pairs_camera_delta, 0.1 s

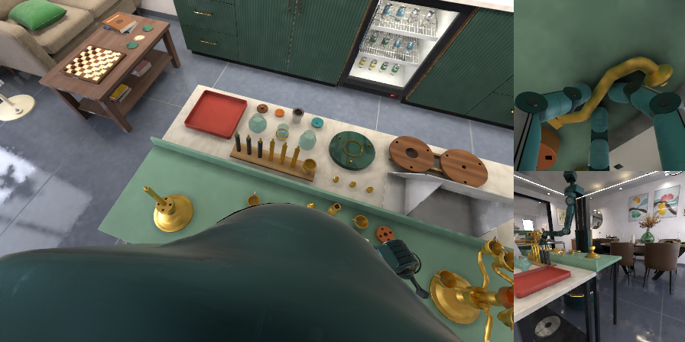R 422 323 763, 0 45 89, -100 -7 3, 20, tips 0 -19 153, 17 10 153, -15 9 153. Base. Camera 1602, 0 -46 -89

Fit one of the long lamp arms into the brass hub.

position x=+0 y=+0 z=+0 rotation rx=+0.1 ry=-0.1 rz=+0.1 grip=-4 thumb thumb_x=+0 thumb_y=+1 thumb_z=+0 index index_x=-2 index_y=-1 index_z=+0 middle middle_x=+2 middle_y=-1 middle_z=-1 | base forward=+0 left=+0 turn_left=+0.0
